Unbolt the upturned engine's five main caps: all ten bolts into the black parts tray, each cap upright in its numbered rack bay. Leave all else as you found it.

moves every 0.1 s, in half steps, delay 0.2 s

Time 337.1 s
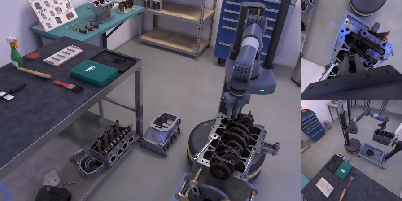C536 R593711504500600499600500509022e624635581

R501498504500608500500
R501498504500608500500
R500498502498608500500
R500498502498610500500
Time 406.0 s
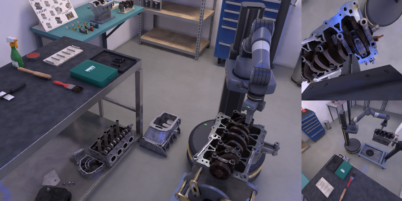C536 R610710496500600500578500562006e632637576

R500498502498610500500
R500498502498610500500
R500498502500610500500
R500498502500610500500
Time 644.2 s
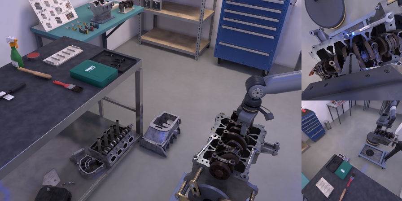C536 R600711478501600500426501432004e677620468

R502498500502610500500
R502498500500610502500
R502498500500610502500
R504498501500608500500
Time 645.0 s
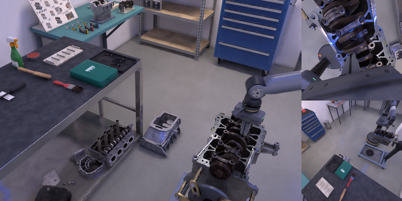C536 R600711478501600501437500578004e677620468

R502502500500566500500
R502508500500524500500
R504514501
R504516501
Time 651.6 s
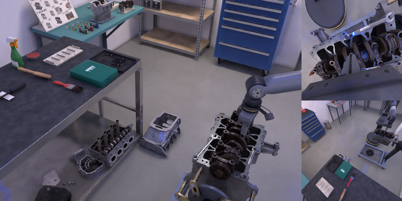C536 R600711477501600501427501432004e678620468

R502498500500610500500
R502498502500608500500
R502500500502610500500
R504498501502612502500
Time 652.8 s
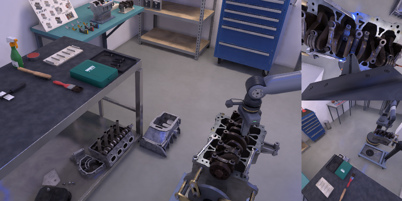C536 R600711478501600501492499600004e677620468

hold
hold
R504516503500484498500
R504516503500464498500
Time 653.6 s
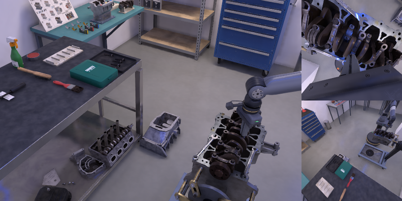C536 R600712478500600500458500591004e677620468

R502516502500390498500
R504514501500386498500
R502514500500388498500
R502514500500388498500
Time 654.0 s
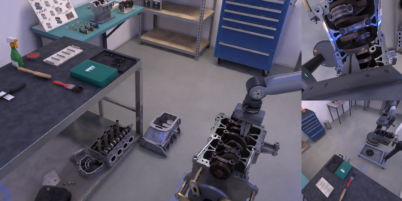C536 R600712478500600501402500521004e678620468

R502514500500388498500
R502514500498388498500
R502514500498388498500
R502514498500390498500
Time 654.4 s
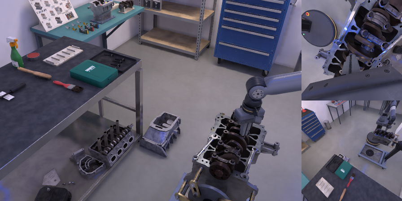C536 R600712478500600501413500451004e677620468

R502514498500388498500
R502514498500386498500
R502514500498388498500
R502514500498388498500
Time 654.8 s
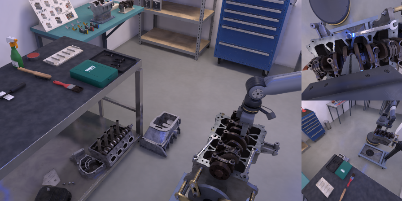C536 R600712478500600501476501403003e677620468

R502514498500388498500
R502516498500386500500
R504516499500388500500
R504514499500388498500
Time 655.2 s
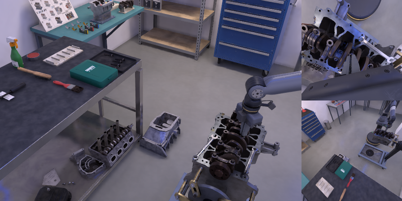C536 R600711478500600501554501416003e677620468

R504514499501390496500
R504514501498388498500
R504514501498388498500
R502514500500388498500
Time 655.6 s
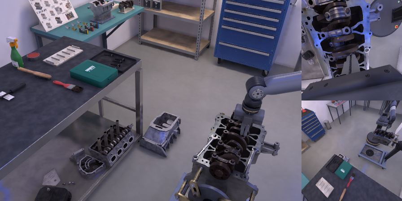C536 R600711478500600500600500493003e678620468

R502514500500386498500
R502514500500388498500
R502514500500388498500
R502514500498396500500
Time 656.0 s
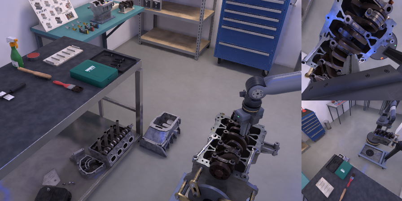C536 R600711478500600501573499568003e677620468

R502514500498434500500
R502514500500474498500
hold
hold
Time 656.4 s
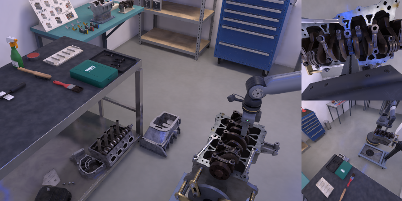C536 R600711478500600500532500595004e677620468

R502502500
R502490498500502500500
R502488498500514500500
R504492501500534500500
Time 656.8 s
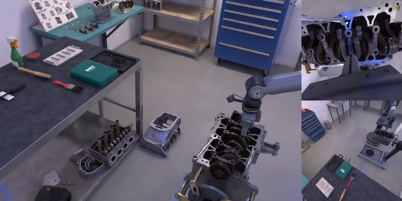C536 R600711477501600501533499595004e678620468

R502498502500566500500
R502498502500594502500
R502500500502606502500
R502500500502610500500
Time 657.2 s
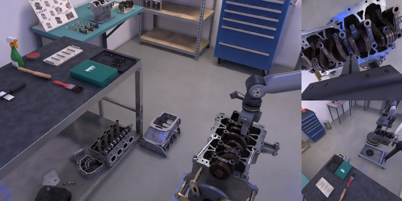C536 R600710477501600500571499571004e678620468

R502500500500608500500
R504498501500610500500
R504498501500608500500
R502498502500610500500
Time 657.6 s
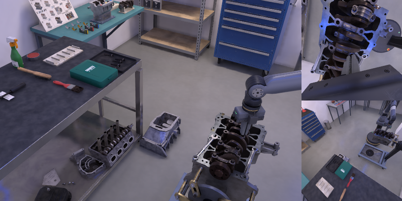C536 R600710477501600501600499496004e678620468

R502500502500610502500
R502500500502608502500
R502498500502610500500
R502498500500610500500
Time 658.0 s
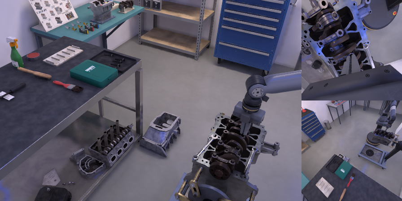C536 R600710477500600501566500425004e678620468

R502500500500610500500
R502500500500610500500
R502498502500610502500
R504498503500610502500
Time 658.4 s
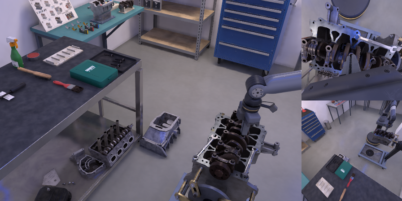C536 R600710477501600501489501401004e678620468

R504498501500610500500
R504498501500610500500
R502498500502608500500
R502498500502610500500
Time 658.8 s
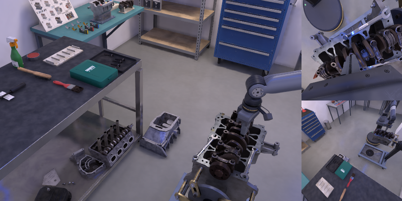C536 R600710477501600500420501440004e678620468

R502500500500610502500
R502500500500610502500
R502498500500610500500
R502498500500608500500
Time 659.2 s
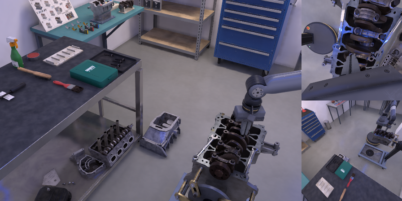C536 R600710477500600500402500518004e678620468

R504498501502610502500
R504498501502610502500
R502498500500610500500
R502500502500602500500
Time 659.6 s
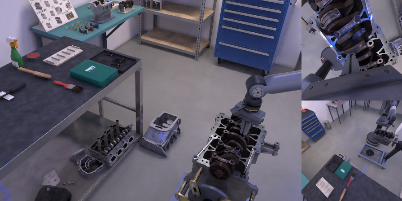C536 R600710477500600501445500584004e678620468

R502504502500566500500
R502508500
R502514500
R502516498
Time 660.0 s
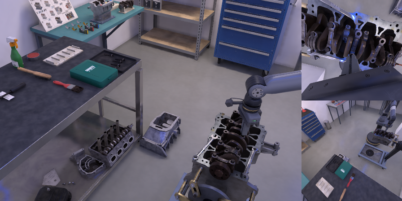C536 R600711478501600500492500600004e678620468

hold
hold
R502516500500484500500
R502516500500464500500
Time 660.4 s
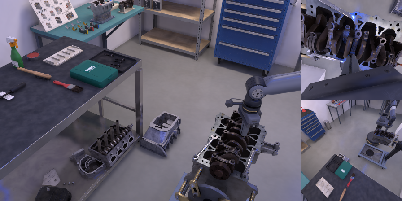C536 R600711478500600500492500600004e677620468

R502516500500432498500
R502514500500404498500
R502514500500392498500
R502514500498390498500
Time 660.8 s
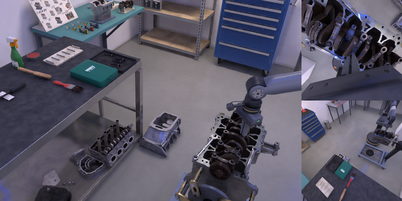C536 R600711478500600501448499585004e678620468

R502514500498388498500
R502514500500388500500
R502514500500386500500
R502516500500388498500
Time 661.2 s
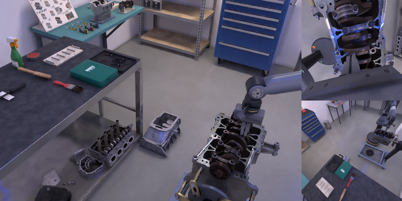C536 R600711478500600501401500510004e678620468

R502514500500390498500
R500514500498388498500
R500514500498388498500
R500514500500388498500
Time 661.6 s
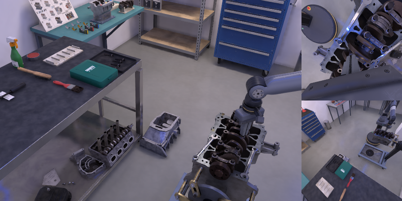C536 R600711478500600500418500442004e678620468

R500514500500388500500
R502514500500388500500
R502514500500388498500
R502514500500388498500
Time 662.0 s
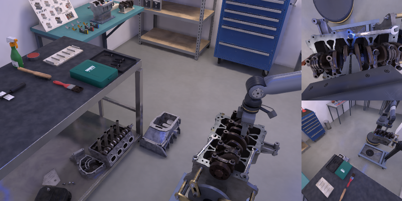C536 R600711478500600500486500401004e678620468

R502514500500388498500
R502514500500390498500
R502514500500388498500
R504514501500386498500
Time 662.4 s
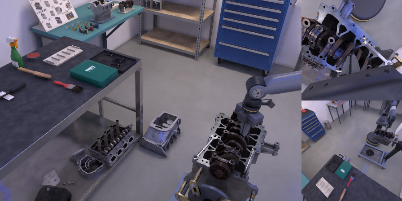C536 R600711478500600501570500429004e678620468

R504514501500388498500
R504514501498388498500
R504516501498388498500
R504516501500390498500
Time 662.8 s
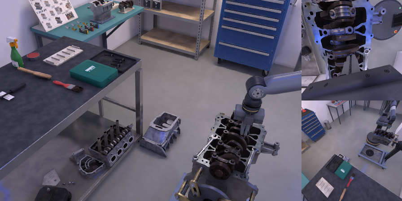C536 R600711478500600500600500494004e678620468

R504516501500388498500
R504516501500388498500
R504514501500386498500
R504514501500396498500
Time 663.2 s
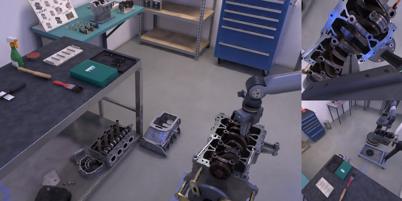C536 R600711478500600501573500568004e678620468

R504514501500434498500
R504514501500474498500
hold
hold
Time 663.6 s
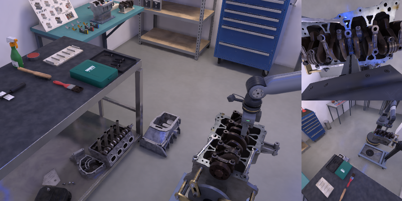C536 R600711478500600501532499595004e678620468

R502502500
R502492500500502498500
R504490501500516500500
R504492501500534502500
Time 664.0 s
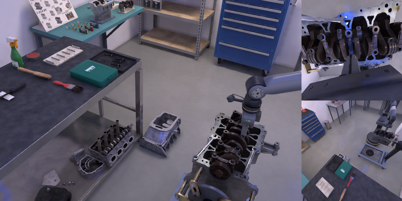C536 R600711478501600501532499595004e678620468

R504496501500566502500
R502498500500592500500
R502498502500606500500
R502500502500608500500
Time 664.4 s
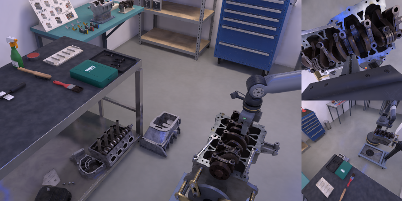C536 R600710477500600501571499570004e678620468

R502500500500610500500
R502500500500610500500
R502498500502610500500
R502498500502610500500
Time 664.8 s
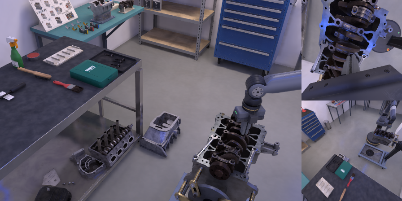C536 R600710477501600500600499496004e678620468

R502500500500610502500
R502500500500610502500
R504498501500608500500
R502498500500610500500
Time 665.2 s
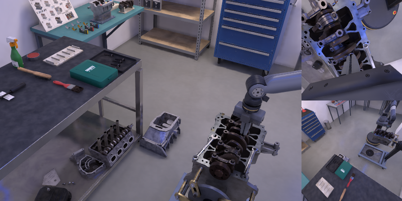C536 R600710477500600500565500424004e678620468

R502498500500610500500
R502498500500610500500
R502498500502610500500
R502500502502610500500
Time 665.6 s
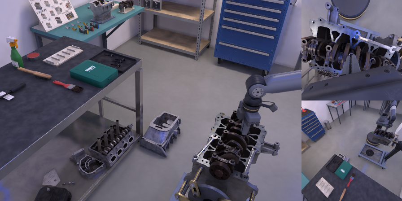C536 R600710477501600500479500402004e678620468

R502500502500610502500
R504498503500610502500
R504498501500608500500
R502498500500610500500
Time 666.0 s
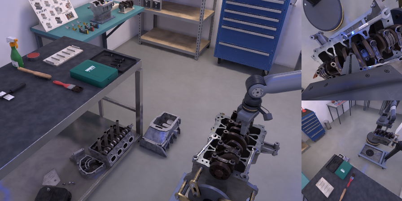C536 R600710478500600500420501440004e678620468

R502500500502610500500
R502500500502608502500
R502500500500608502500
R502498500500610502500
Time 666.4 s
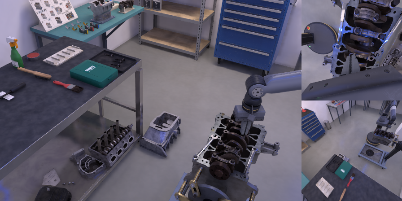C536 R600710477501600501402500518004e678620468

R502498502500610500500
R504498501500608500500
R504500501500610500500
R502500500502602500500
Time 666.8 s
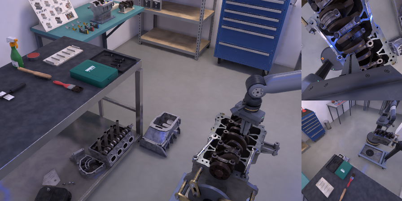C536 R600710478501600500446500584004e678620468

R502502502502564500500
R502506500500522500500
R502512500
R502516500
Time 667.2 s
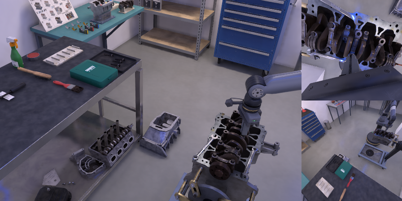C536 R600711478501600501492500600004e678620468

R502516500500500500500
hold
hold
R502516500500484500500
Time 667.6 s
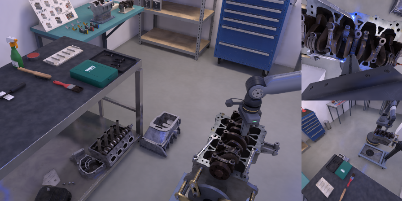C536 R600711478500600500492500600004e677620468

R504516501500464500500
R504516501500432498500
R504516501500404498500
R502516500500392498500
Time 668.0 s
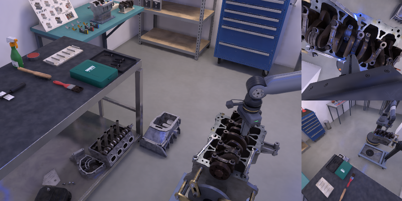C536 R600711478500600501466499594004e678620468

R502516500500390498500
R502516500498388498500
R502516500498388498500
R502516500500390498500
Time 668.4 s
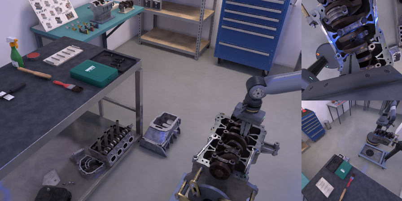C536 R600711478500600500405500531004e678620468

R502516500500388498500
R502516500500386498500
R502516500498386498500
R502516500498388498500
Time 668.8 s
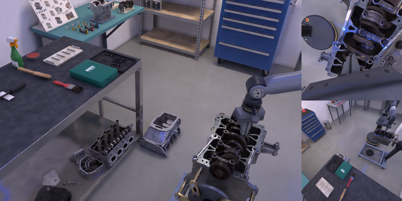C536 R600711478500600501408500461004e678620468

R502516500500390498500
R502516500500388498500
R502516500500388498500
R502516500498388498500
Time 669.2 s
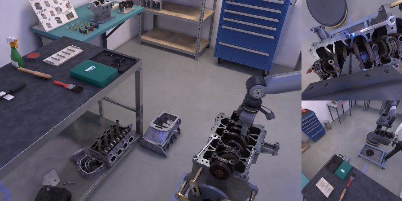C536 R600711478500600501476501403004e678620468

R502516498500390498500
R502516498500390498500
R502516500500388498500
R502516500498388498500
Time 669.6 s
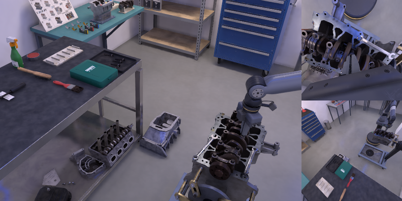C536 R600711478500600501545501411003e678620468

R504516501498386498500
R504516499500388498500
R504516499500390500500
R504516499500388498500
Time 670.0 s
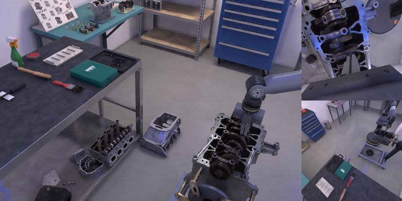C536 R600711478500600501596500473003e678620468

R504516499500386498500
R502516498498388498500
R502516498498390498500
R502516500500390498500
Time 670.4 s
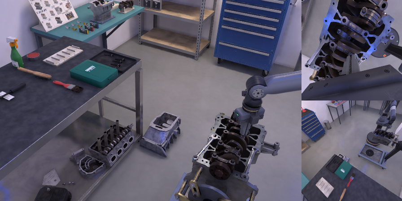C536 R600711478500600501585500552003e678620468

R502516500500394498500
R502516500500434498500
R502516500500474500500
hold
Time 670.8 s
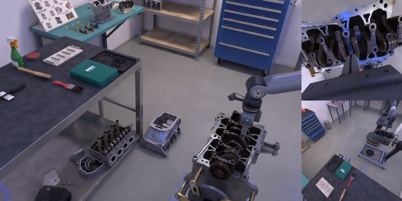C536 R600711478500600501534499594004e678620468

hold
R502504500
R502494500500502498500
R502492500500514498500
